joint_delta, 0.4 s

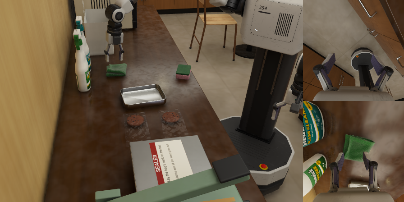R joints 123 35 60 -24 -56 104, 625 -582 937, 5 -6 -100, -85 52 -8, 54. L joints 124 0 68 0 -56 0, 679 247 959, 0 0 -100, 0 -100 0, 96. Torso joints 634. Camera 1554 307 1556, -67 -48 -56, -59 81 1

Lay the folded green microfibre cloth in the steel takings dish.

R498499492516478211501
